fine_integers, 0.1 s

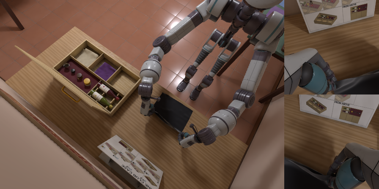R 870 -151 888, -44 35 -83, 88 -1 -47, 0, tips 21 51 151, 29 68 154, 6 67 153. L 893 122 894, -45 -34 -83, -88 2 47, 0, tips 20 -53 153, 30 -67 155, 6 -64 154. Base. Camera 1333 -40 2197, -37 -17 -91, -58 81 8
87033,-15053,88847,-18906,-17131,1208,0,2120,5064,15105,2949,6780,15360,606,6698,15310,89347,12240,89363,18630,-17453,-1366,0,2004,-5323,15281,2953,-6695,15508,598,-6372,15355,0,0,0

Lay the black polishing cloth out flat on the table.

87955,-15027,87804,-18919,-16933,1347,0,2263,5547,15014,2988,6319,15162,613,6602,15221,90441,12192,88222,18577,-17321,-1500,59,2200,-6231,14986,2911,-5841,15211,610,-6210,15277,4,1,0
